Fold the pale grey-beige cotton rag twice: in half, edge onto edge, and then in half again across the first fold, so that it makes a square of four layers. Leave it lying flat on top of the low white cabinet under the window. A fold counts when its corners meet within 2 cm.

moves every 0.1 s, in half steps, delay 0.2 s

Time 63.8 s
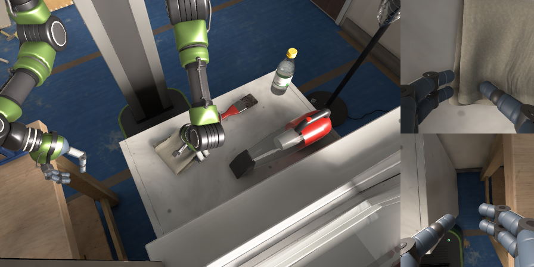C563 R400670308515595473413500451030t500476646i512523647m488523647e379624401 L487705338500600500431500572032t500525645i512476646m488476646e487598395

hold
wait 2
L500496506
hold
hold
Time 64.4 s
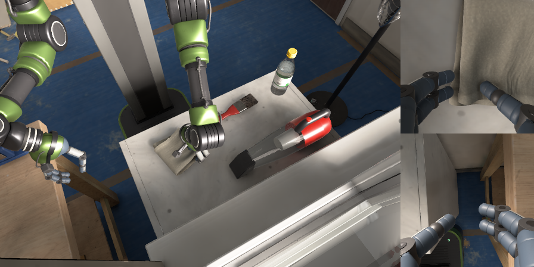C563 R400670308515595473413500451030t500476646i512523647m488523647e379624401 L487705338500600500431500572032t500525645i512476646m488476646e487598395

hold
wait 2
L499498504500502503500t500495500i500504500m500504500
L498498506
L498498506498502499500t500495500m500504500
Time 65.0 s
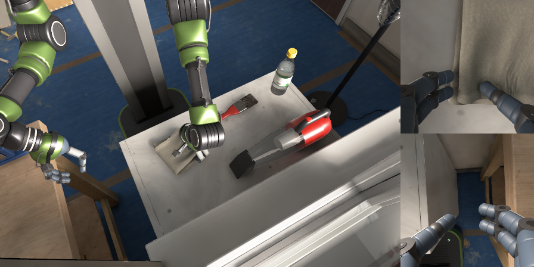C563 R400670308515595473413500451030t500476646i512523647m488523647e379624401 L487705338500600500431500572032t500525645i512476646m488476646e487599395

L496498507495502496500t500495500i500504500m500504500
L495496509492500493500t500495500i500504500m500504500
L494496510491500492500t500495500m500504500
L494496510491500492500t500495500i500504500m500504500
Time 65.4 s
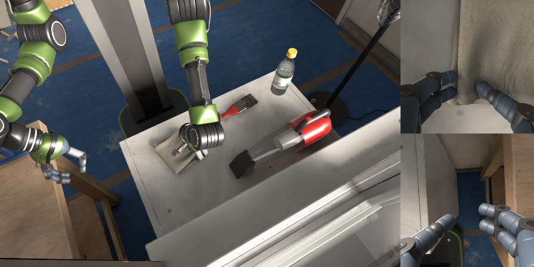C563 R400670308515595473413500451030t500476646i512523647m488523647e379624401 L486705338501600499432501573021t500519645i512480646m488480646e486603399

L495496509491500492500t500495500i500504500m500504500
L495496509492500493500t500495500m500504500
L495496509492500493500t500495500i500504500m500504500
L496498507494500495500t500495500i500504500m500504500
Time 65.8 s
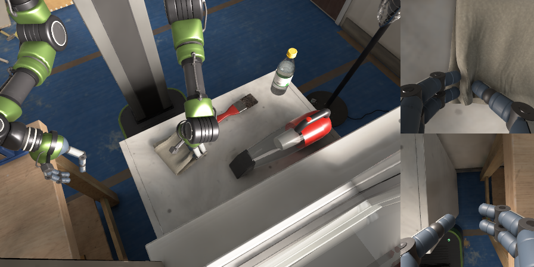C563 R400670308515595473413500451030t500476646i512523647m488523647e379624401 L485704339505600494432508573011t500513646i512485646m488485646e484609408

L498498506494500495500t500495500i500504500m500505500
Lt500494500i500504500m500505500
Lt500494500i500505500m500506500
Lt500497499i500505500m500507499
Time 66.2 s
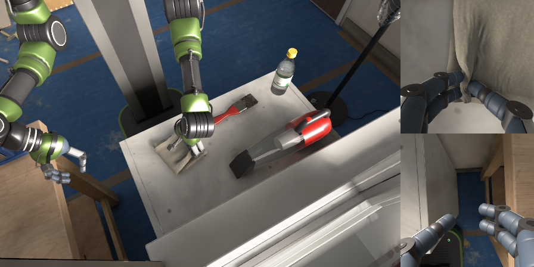C563 R400670308515595473413500451030t500476646i512523647m488523647e379624401 L485704340509599490432513572004t500509646i512488647m488488647e483612412

Li500506500m500508499
Lt500498498i500507499m500504498
Li500508499
Li500508498
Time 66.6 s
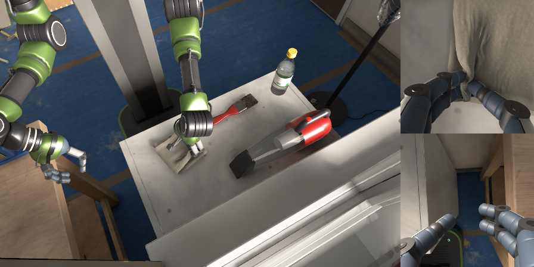C563 R400670308515595473413500451030t500476646i512523647m488523647e379624401 L485704340509599490432514572002t500510647i512491648m488490648e483612412

Li500506499m500503499
Lt500485493i500512494m500512495
Lt500474485i500520489m500520490
Lt500467478i500527484m500526486
Lt500468479i500526485
L502500501
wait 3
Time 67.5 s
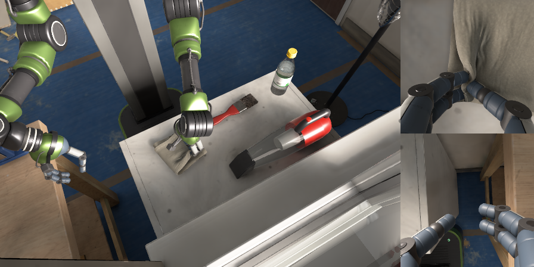C563 R400670308515595473413500451030t500476646i512523647m488523647e379624401 L485704340509599490432514572000t500508645i512493647m488493646e483612412

L499492502
L499484502501498498500
L497472503508498491500
L497464503513496485500
L495458503517496480500
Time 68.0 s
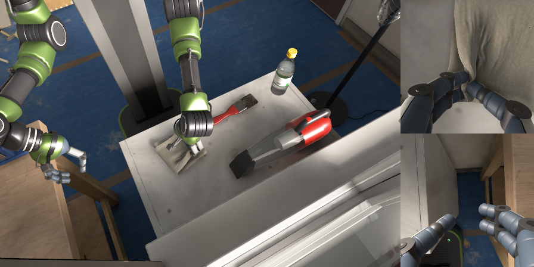C563 R400670308515595473413500451030t500476646i512523647m488523647e379624401 L485703340510599490432514572000t500508645i512493647m488493646e482612412

L493458502520496480500
L496464502518498482500
L500472503516502485500
L507488504508504494500
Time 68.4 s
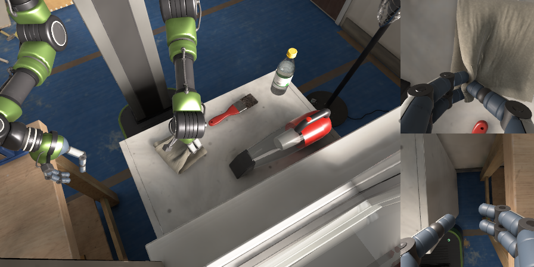C563 R400670308515595473413500451030t500476646i512523647m488523647e379624401 L484696340520598500432514572000t500508645i512493647m488493646e480610408

L513504506502506504500
L517518504497506513500
L519526503495508522500
L517530502495508525500
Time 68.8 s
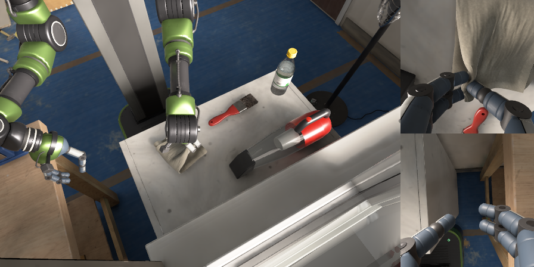C563 R400670308515595473413500451030t500476646i512523647m488523647e379624401 L485695340523597504434513574000t500508645i512493647m488493646e480608406

L516532500493508526500
L511530502495506525500
L507526504496504523500
hold
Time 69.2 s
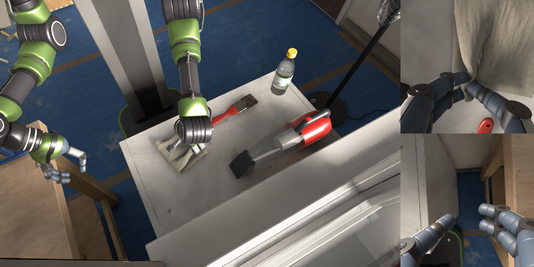C563 R400670308515595473413500451030t500476646i512523647m488523647e379624401 L488700340510600500436506577000t500508645i512493647m488493646e484606404

hold
L500500503
hold
hold
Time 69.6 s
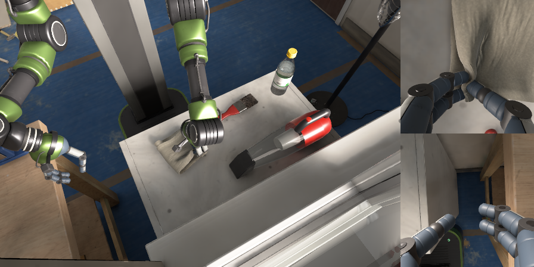C563 R400670308515595473413500451030t500476646i512523647m488523647e379624401 L488703340501600499437502577000t500508646i512493647m488493646e486605402

hold
L502498501499500502500t500473483i500522488m500519490
L504496501t500491493i500506495m500504496
L506496500t500512499i500487499m500486500
Lt500520500i500480500m500480501
L504496498t500522501i500478500m500478501
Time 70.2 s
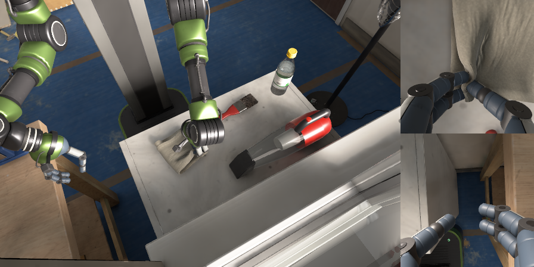C563 R400670308515595473413500451030t500476646i512523647m488523647e379624401 L489703340501600499437502577000t500509645i512493646m488493645e487605402

L504496498t500514501i500486500m500487501
L504494498t500504500i500495500m500495500
L503492500m500500501
L503490500498500499500i500501500m500501500
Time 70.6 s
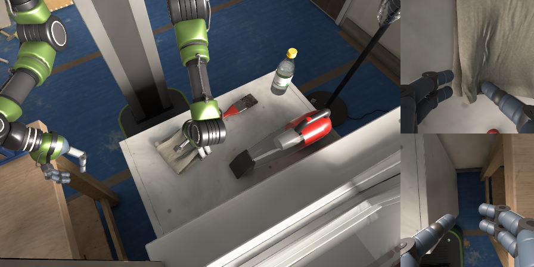C563 R400670308515595473413500451030t500476646i512523647m488523647e379624401 L489703339501600499437502577040t500529645i512472646m488472646e487604401

L502486501497500497500i500501500
L499478502494500495500
L496470505492500493500
L489462506489500491500
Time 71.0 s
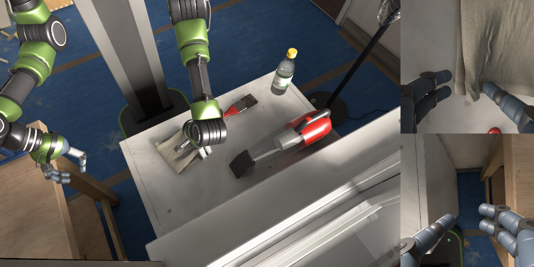C563 R400670308515595473413500451030t500476646i512523647m488523647e379624401 L490701339502600498437503577039t500529645i512472646m488473647e487606403

L484460510487500491500
L481464510487498491500
L481470510489500491500
L486482507
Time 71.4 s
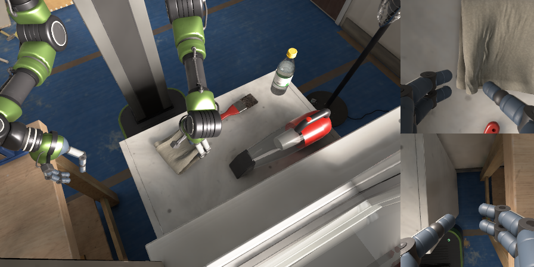C563 R400670308515595473413500451030t500476646i512523647m488523647e379624401 L488695339506599491437511577039t500529645i512473646m488473647e483613414

L493490505497500497500
hold
hold
hold
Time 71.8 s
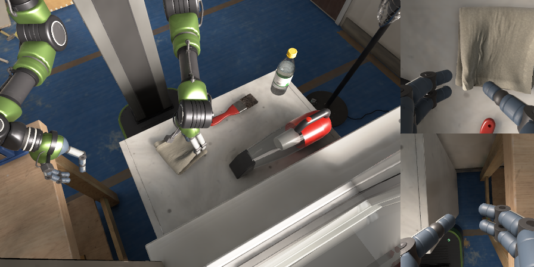C563 R400670308515595473413500451030t500476646i512523647m488523647e379624401 L486692340510599488437516576039t500529645i512473646m488473647e482614417

hold
L497506513503496503500
L493512523506494505500
L491522532510494506500
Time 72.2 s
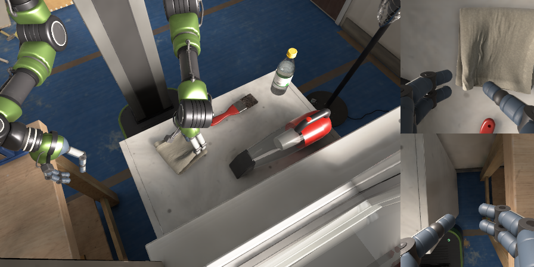C563 R400670308515595473413500451030t500476646i512523647m488523647e379624401 L486692340509599488437515576039t500529645i512473646m488473647e482615417

L490526533512496510500
L492528525512498510500
L495528515514498512500
L502526504512500510500
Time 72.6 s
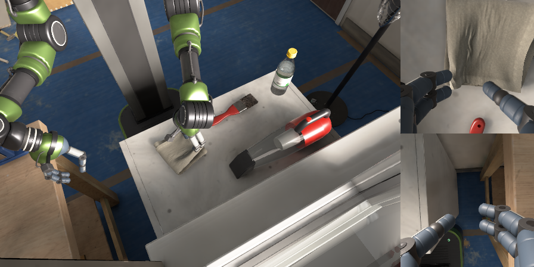C563 R400670308515595473413500451030t500476646i512523647m488523647e379624401 L484696345505600495434507575039t500529645i512473646m488473647e482614417

L507522495511500509500
L511522491509500508500
L512520489508500507500
L511518491506500505500
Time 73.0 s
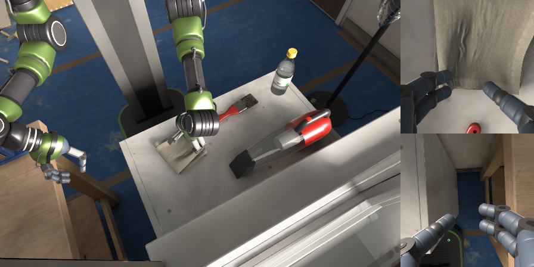C563 R400670308515595473413500451030t500476646i512523647m488523647e379624401 L484701345499600501434498575039t500529645i512473646m488473647e485610409

L508516494503500505500
L507514495502500504500
L504512498
L503508500502500501500
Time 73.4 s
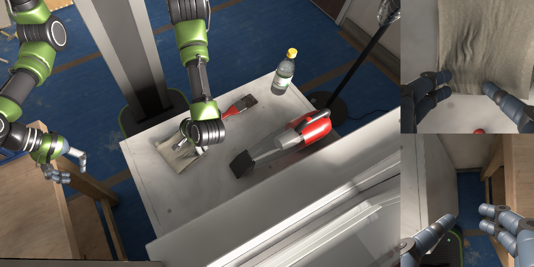C563 R400670308515595473413500451030t500476646i512523647m488523647e379624401 L486704343496600504434494575038t500529645i512473646m488473647e487602399

L502504504
hold
hold
L499494504498500499500i500499501
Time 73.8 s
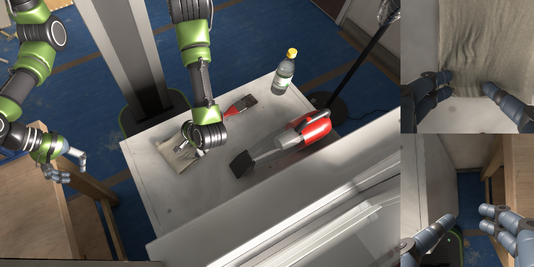C563 R400670308515595473413500451030t500476646i512523647m488523647e379624401 L486706343495600505434493575038t500529645i512474646m488474646e489597394

L499486504497500497500
L499474507492500493500t500499501m500499501
L498460509489500491500
L494450513483500486500
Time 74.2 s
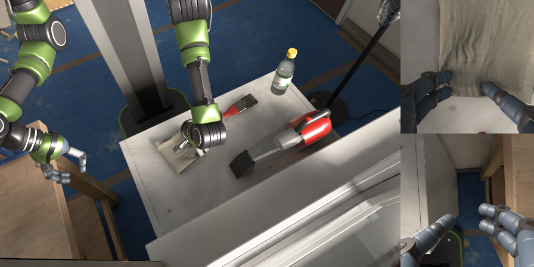C563 R400670308515595473413500451030t500476646i512523647m488523647e379624401 L486704343497600504434495575038t500528645i512473647m488473646e487603400

L490442515479500482500
L488444516477500480500
L488450516479500482500
L492466512m500500499
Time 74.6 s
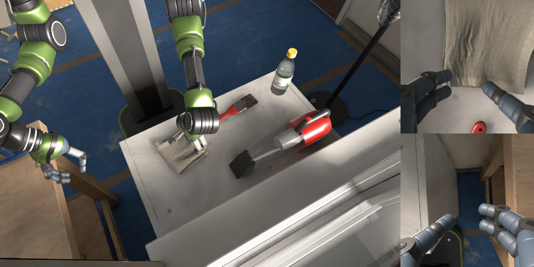C563 R400670308515595473413500451030t500476646i512523647m488523647e379624401 L485696344506600493434509575038t500528646i512473647m488473647e483615418

L496482507492500493500t500500499
L500494503
hold
hold
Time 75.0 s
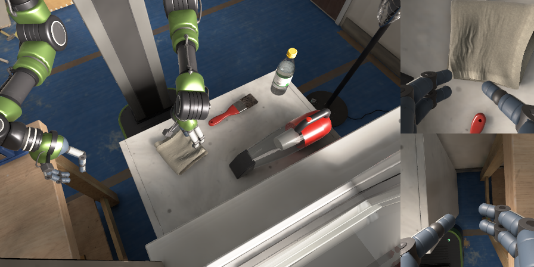C563 R400670308515595473413500451030t500476646i512523647m488523647e379624401 L484691345511598487435517574038t500528645i512473647m488473646e481618424

hold
L502486507498494496500
L505474510494488492500
L510460513489480488500
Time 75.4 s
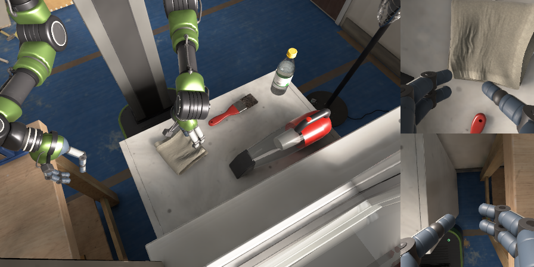C563 R400670308515595473413500451030t500476646i512523647m488523647e379624401 L485691345512598487434518573038t500528645i512473647m488473646e481618425

L513452519488476487500
L520446523486472485500
L526444528485468484500
L534444534484466488500
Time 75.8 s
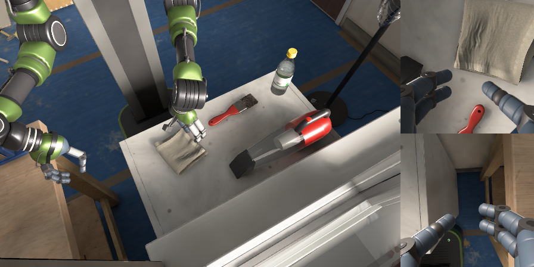C563 R400670308515595473413500451030t500476646i512523647m488523647e379624401 L487684348521596482427527563038t500528645i512473647m488473646e480620432

L541446538484464491500
L547450540484462494500
L550454543484464494500
L547460540485466495500
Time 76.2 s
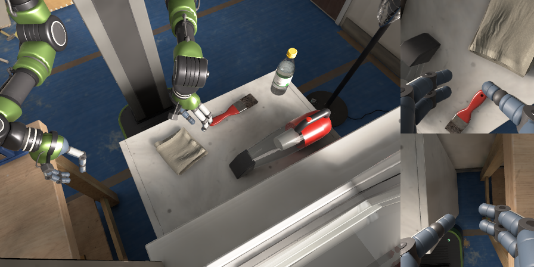C563 R400670308515595473413500451030t500476646i512523647m488523647e379624401 L493675353531593479418537544038t500528645i512473647m488473646e479623443

L542464537487470497500
L535470530489476498500
L529476525491480498500
hold
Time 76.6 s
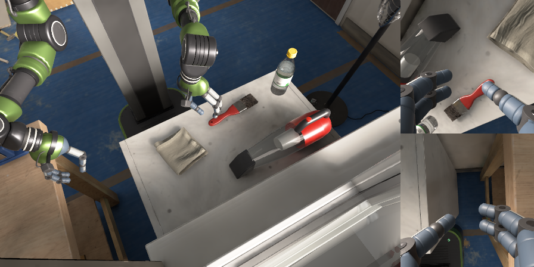C563 R400670308515595473413500451030t500476646i512523647m488523647e379624401 L501668359536591478413541525038t500528645i512473647m488473646e479624451

L508494509
L502498504
hold
hold
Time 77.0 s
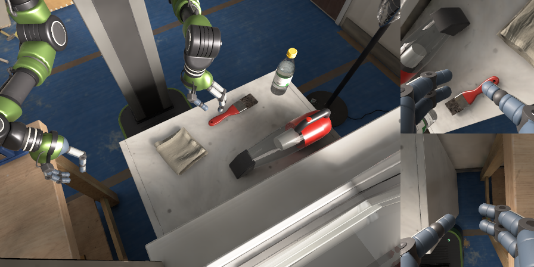C563 R400670308515595473413500451030t500476646i512523647m488523647e379624401 L503667361538590478412542520038t500528645i512473647m488473646e478624453

hold
hold
hold
hold
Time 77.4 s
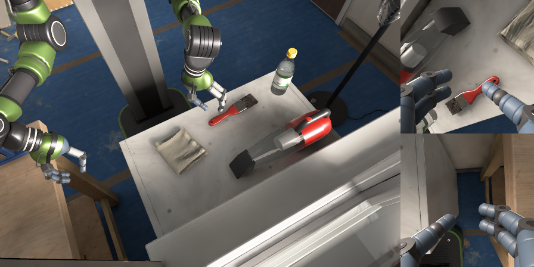C563 R400670308515595473413500451030t500476646i512523647m488523647e379624401 L503667361538590478412542520038t500528645i512473647m488473646e478624453

hold
hold
hold
hold
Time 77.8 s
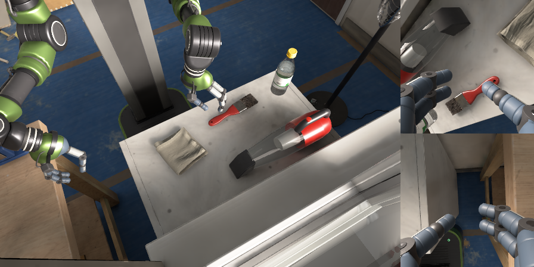C563 R400670308515595473413500451030t500476646i512523647m488523647e379624401 L503667361538590478412542520038t500528645i512473647m488473646e478624453

done
